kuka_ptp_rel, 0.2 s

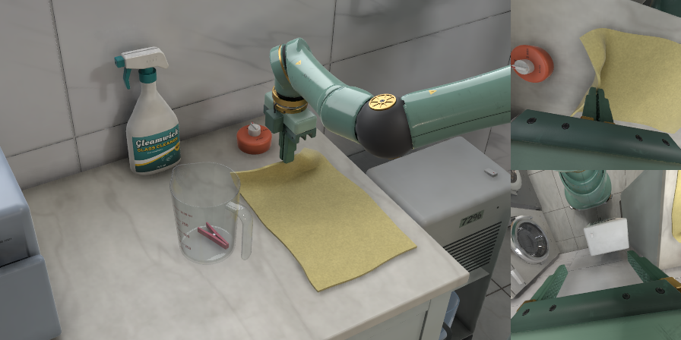R joints 126 12 -98 103 -93 100 -124, 377 6 1136, 0 0 -100, 0 100 0, 110. L joints 53 66 -55 80 104 -96 130, 472 501 871, 3 0 -100, -100 -3 -3, 2. Torso joints 338. Camera -478 1116 1750, 67 -39 -63, -49 -87 1

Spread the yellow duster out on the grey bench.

L: PTP_REL {A1 -2.24, A2 4.18, A3 0.24, A4 5.73, A5 0.27, A6 2.34, A7 1.30}
L: GRIP(0.0)
